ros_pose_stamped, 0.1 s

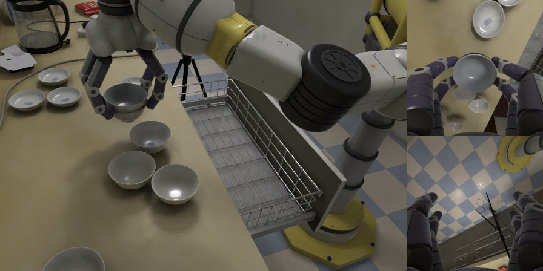R 334 -647 1174, 0 0 -100, 0 100 0, 202, tips 29 -117 235, 29 116 235, -29 116 235, -29 -116 235. L 851 568 1011, 1 2 -100, -73 -68 -2, 86, tips 30 55 234, 29 -57 234, -29 -58 234, -29 55 234. Camera 525 1184 1492, 13 -74 -66, -97 -24 7
right_pose: {position: {x: 0.3338, y: -0.6473, z: 1.1736}, orientation: {x: 0.000, y: 1.000, z: 0.002, w: 0.001}}
right_gripper: {position: 0.2017}
right_thumb: {thumb_x: 0.0295, thumb_y: -0.1166, thumb_z: 0.2347}
right_index: {index_x: 0.0295, index_y: 0.1164, index_z: 0.2347}
right_middle: {middle_x: -0.0295, middle_y: 0.1164, middle_z: 0.2347}
right_ring: {ring_x: -0.0295, ring_y: -0.1164, ring_z: 0.2347}
left_pose: {position: {x: 0.8511, y: 0.5681, z: 1.0111}, orientation: {x: -0.917, y: 0.398, z: -0.001, w: 0.011}}
left_gripper: {position: 0.0864}
left_thumb: {thumb_x: 0.0296, thumb_y: 0.0550, thumb_z: 0.2342}
left_index: {index_x: 0.0295, index_y: -0.0570, index_z: 0.2344}
left_middle: {middle_x: -0.0295, middle_y: -0.0578, middle_z: 0.2342}
left_ring: {ring_x: -0.0295, ring_y: 0.0554, ring_z: 0.2342}

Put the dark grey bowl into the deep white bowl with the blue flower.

right_pose: {position: {x: 0.3343, y: -0.6471, z: 1.1741}, orientation: {x: 0.000, y: 1.000, z: 0.000, w: 0.000}}
left_pose: {position: {x: 0.8118, y: 0.5830, z: 1.0119}, orientation: {x: -0.881, y: 0.473, z: 0.002, w: 0.001}}
left_gripper: {position: 0.0714}
left_thumb: {thumb_x: 0.0295, thumb_y: 0.0426, thumb_z: 0.2322}
left_index: {index_x: 0.0295, index_y: -0.0375, index_z: 0.2317}
left_middle: {middle_x: -0.0295, middle_y: -0.0389, middle_z: 0.2313}
left_ring: {ring_x: -0.0295, ring_y: 0.0369, ring_z: 0.2313}
